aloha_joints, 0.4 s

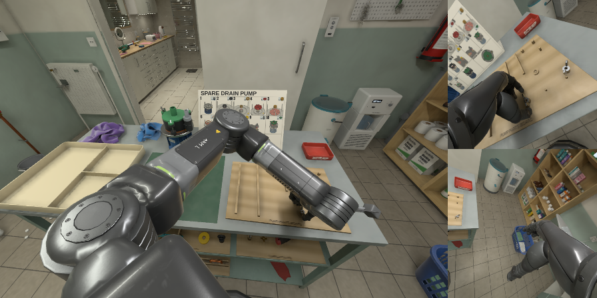R joints 6 125 29 106 116 -75 31, 377 -335 448, 0 0 -100, 100 0 0, 96, tips 15 -12 123, 21 106 124, 4 106 125, -13 107 122, -28 104 102. L joints 86 20 -105 106 50 -97 127, 455 77 32, 0 0 -100, -80 -60 0, 26, tips 15 -19 124, 15 -75 125, 6 -43 74, -10 -40 66, -21 -39 60. Torso joints 316. Base. Head 45 40. Camera 64 58 565, 52 54 -66, 71 -71 -2
[1.493, 0.352, -1.835, 1.843, 0.869, -1.695, 2.210, 0.27, 0.015, -0.019, 0.124, 0.015, -0.075, 0.125, 0.006, -0.043, 0.074, -0.010, -0.040, 0.066, -0.021, -0.039, 0.060, 0.097, 2.185, 0.514, 1.852, 2.031, -1.301, 0.544, 1.00, 0.015, -0.012, 0.123, 0.021, 0.106, 0.124, 0.004, 0.106, 0.125, -0.013, 0.107, 0.122, -0.028, 0.104, 0.102, 0.316, 0.000, 0.000, 0.000, 0.787, 0.699]

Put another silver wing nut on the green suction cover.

[1.493, 0.351, -1.835, 1.842, 0.869, -1.695, 2.211, 0.16, 0.015, -0.025, 0.124, 0.015, -0.065, 0.125, 0.006, -0.043, 0.075, -0.010, -0.039, 0.066, -0.021, -0.039, 0.060, 0.097, 2.185, 0.514, 1.852, 2.031, -1.301, 0.544, 1.00, 0.015, -0.012, 0.123, 0.021, 0.106, 0.124, 0.004, 0.106, 0.125, -0.013, 0.107, 0.122, -0.028, 0.104, 0.102, 0.316, 0.000, 0.000, 0.000, 0.786, 0.698]
